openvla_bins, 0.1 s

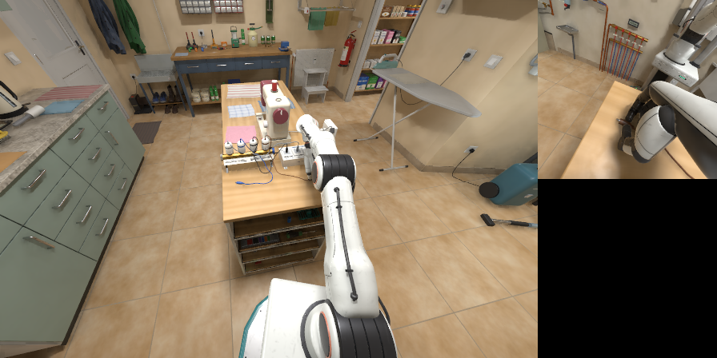R 279 8 930, 25 63 73, 11 73 -67, 0, tips 25 50 153, 26 79 156, 10 62 92, -15 59 82, -31 59 74. Camera 686, 0 -68 -74

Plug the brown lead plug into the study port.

128 126 126 128 128 128 0 128 128 128 128 128 128 128 128 128 128 128 128 128 128 128
